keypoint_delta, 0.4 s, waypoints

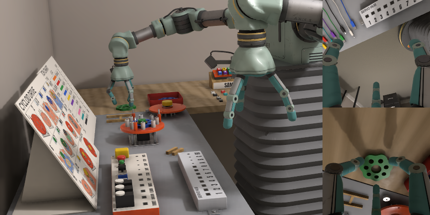R -181 463 2083, 0 100 0, 100 0 1, 75, tips 0 -38 147, 33 19 147, -53 31 146. L 183 285 1079, 0 100 0, -21 0 98, 142, tips 0 82 147, 71 -41 147, -71 -41 147. Base. Camera 494, -1 23 97, 100 6 0

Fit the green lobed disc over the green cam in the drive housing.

R500510501504500499495500499t500500500i500499500m500500500 L500500500501500500501500500 B500500500
